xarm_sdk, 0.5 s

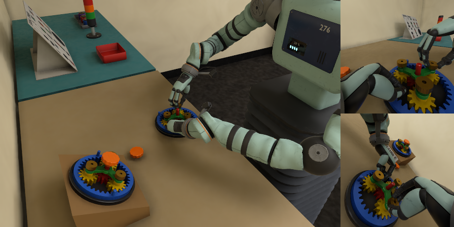R 378 -234 56, 13 5 -99, 94 33 14, 14, tips 13 27 103, 18 53 105, 3 54 105. L 423 -159 14, -37 -57 -73, -83 55 -1, 0, tips 17 -34 104, 15 -42 103, 5 -37 57. Base. Camera 765 489 620, -35 -72 -60, -90 44 0
right.set_servo_cartesian([377.7, -234.4, 55.9, 172.1, -0.1, 109.3])
right.set_gripper_position(146)
right.move_thumb(12.8, 27.0, 103.2)
right.move_index(18.1, 52.7, 105.0)
right.move_middle(3.4, 54.2, 105.0)
left.set_servo_cartesian([423.4, -158.7, 13.8, -179.2, -43.2, -124.2])
left.set_gripper_position(0)
left.move_thumb(17.1, -34.1, 103.5)
left.move_index(14.6, -42.5, 103.2)
left.move_middle(5.2, -36.8, 56.9)
base.move(0.0, 0.0, 0.0)

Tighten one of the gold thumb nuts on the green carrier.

right.set_servo_cartesian([377.8, -236.4, 65.8, 172.1, 0.3, 141.7])
right.set_gripper_position(301)
right.move_thumb(12.8, 18.2, 104.1)
right.move_index(18.2, 60.8, 105.4)
right.move_middle(3.2, 60.7, 105.2)
left.set_servo_cartesian([422.0, -158.4, 3.4, -180.1, -42.9, -123.6])
left.move_thumb(12.9, -34.1, 103.6)
left.move_index(13.4, -44.6, 104.4)
left.move_middle(5.2, -36.6, 56.3)
